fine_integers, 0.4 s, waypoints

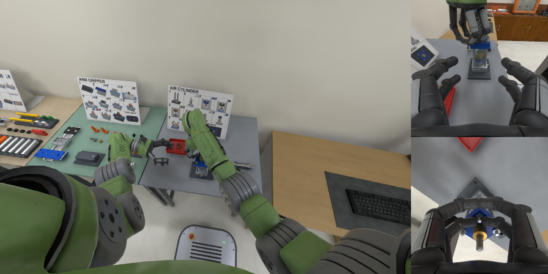R 495 118 148, -1 0 -100, 72 -69 0, 0, tips 19 -6 129, 18 4 129, -18 12 131, -18 -12 130. L 461 259 160, 0 -97 -26, -100 0 0, 72, tips 18 44 147, 18 -44 147, -18 -43 147, -18 44 146. Base. Camera 106 14 843, 58 8 -81, 14 -99 0
49452,11766,14758,-28895,-12262,80,0,1870,-553,12866,1842,402,12891,-1842,1159,13073,-1842,-1210,13035,46091,25886,15971,13969,-13975,10756,7223,1843,4401,14658,1842,-4421,14673,-1842,-4340,14689,-1842,4434,14637,0,0,0

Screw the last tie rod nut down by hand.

50056,10614,14681,-31344,-1598,54,0,1852,1178,11461,1842,-2294,10472,-1842,-1925,10471,-1842,1813,10529,46113,25866,15956,13971,-13974,10751,7192,1842,4387,14658,1842,-4432,14673,-1842,-4372,14690,-1842,4394,14716,-1,5,2
